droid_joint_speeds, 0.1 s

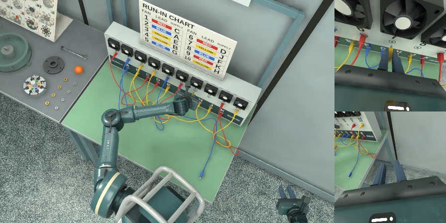R joints 112 109 -99 121 -72 48 -20, 419 -407 210, 75 39 -53, 46 -89 0, 24. L joints 84 31 -79 87 -133 73 59, 657 139 154, 71 0 -71, 0 -100 0, 11. Torso joints 359. Base. Camera -105 -54 1593, 40 16 -90, 46 -89 4

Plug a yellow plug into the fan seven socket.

[0.00, 0.00, 0.00, 0.00, 0.00, 0.00, 0.00, 0.78, 0.01, -0.05, 0.01, -0.15, 0.02, -0.06, -0.08, 1.00, 0.000, 0.000, 0.000, 0.00]
